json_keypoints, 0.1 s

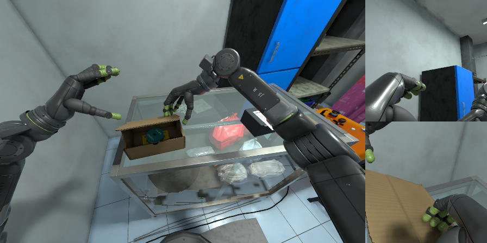R 496 89 145, -47 23 -85, 43 90 0, 60, tips 15 9 125, 21 85 126, 4 85 125, -12 86 122, -27 84 111. L 438 233 262, 48 -83 -30, -62 -7 -78, 96, tips 16 12 123, 21 -106 124, 4 -106 125, -13 -107 122, -27 -101 104. Base. Head 8 32. Camera 184 14 426, 71 12 -69, 14 -99 -3
{"right": {"points": [552.9, 60.9, 247.3, 478.5, 52.4, 145.2, 513.3, 124.9, 145.5], "thumb": [14.9, 9.3, 124.7], "index": [21.5, 84.8, 125.6], "middle": [4.0, 84.6, 124.9], "ring": [-12.4, 85.6, 121.8], "little": [-26.7, 84.1, 110.6]}, "left": {"points": [380.8, 332.0, 298.0, 402.4, 228.7, 216.6, 473.9, 237.1, 307.5], "thumb": [15.5, 12.3, 122.9], "index": [20.8, -106.1, 124.0], "middle": [4.1, -106.2, 125.0], "ring": [-12.9, -107.1, 121.9], "little": [-27.4, -101.2, 103.9]}, "base": [0.0, 0.0, 0.000], "head": [0.139, 0.559]}

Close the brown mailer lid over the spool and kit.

{"right": {"points": [552.8, 60.9, 247.2, 478.4, 52.5, 145.2, 513.0, 124.7, 145.4], "thumb": [15.0, 9.8, 124.7], "index": [21.5, 84.8, 125.7], "middle": [3.8, 83.6, 125.2], "ring": [-12.4, 85.5, 121.7], "little": [-27.5, 87.3, 108.7]}, "left": {"points": [391.1, 296.1, 297.4, 413.0, 192.8, 216.2, 484.4, 201.4, 307.2], "thumb": [15.5, 12.5, 123.4], "index": [20.7, -106.3, 124.2], "middle": [4.1, -106.1, 125.4], "ring": [-12.8, -106.3, 121.9], "little": [-28.3, -104.4, 101.9]}, "base": [0.0, 0.1, 0.000]}
